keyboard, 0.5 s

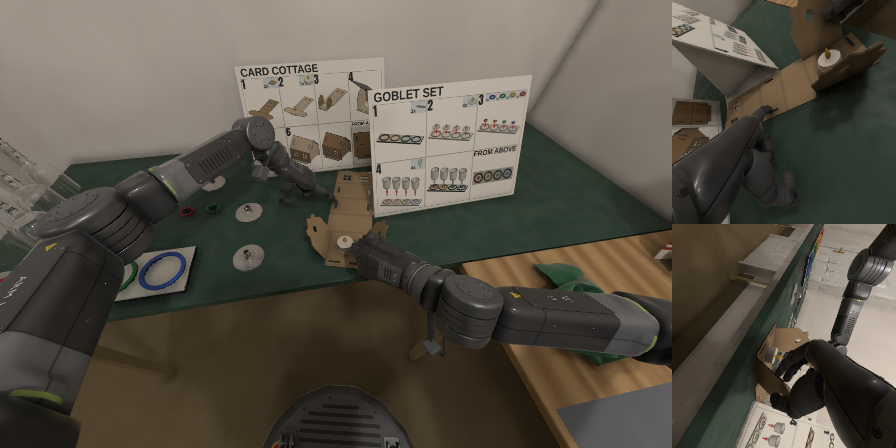R 81 417 285, 8 47 88, -100 0 9, 23, tips 15 24 125, 24 63 126, 6 63 125, -10 40 66, -21 39 60. L -104 466 463, -15 99 -2, -98 -15 -13, 61, tips 16 -18 107, 27 -143 97, 6 -43 74, -10 -40 66, -22 -39 60. Base. Head 3 40. Camera 473, -1 77 64, 100 1 0

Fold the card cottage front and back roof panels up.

R> x21 thumb 0 9 0 index 0 -9 0 middle 0 -8 0 L> f5 s1
